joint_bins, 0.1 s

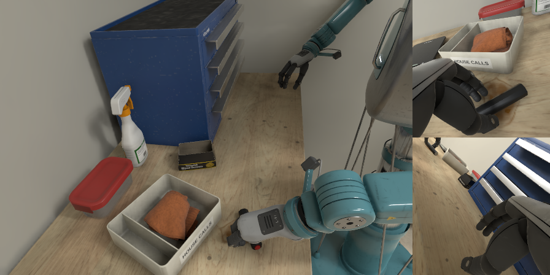R joints 65 49 -108 100 3 4 56, 405 -94 62, 15 36 -92, 36 85 39, 51, tips 15 14 124, 21 79 125, 4 79 125. L joints -36 21 43 105 53 -46 14, 245 530 26, 26 -29 -92, -73 -68 1, 36, tips 15 -21 124, 21 -72 126, 4 -72 126. Torso joints 466. Base. Camera 95 837 512, 51 -64 -57, -82 -57 -9

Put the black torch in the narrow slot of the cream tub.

128 128 128 128 128 128 128 134 128 128 128 128 128 128 128 128 128 130 127 126 132 113 123 134 95 128 128 128 128 128 128 128 128 128 128 128 128 128
